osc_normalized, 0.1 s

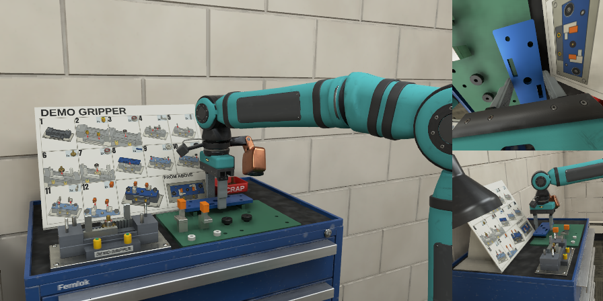R 641 56 26, -1 0 -100, 98 -19 -1, 60. Camera -133 594 323, 79 -58 -18, -59 -81 1

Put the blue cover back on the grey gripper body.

[-0.005, 0.031, 0.119, 0.000, 0.000, 0.000, 0.10]
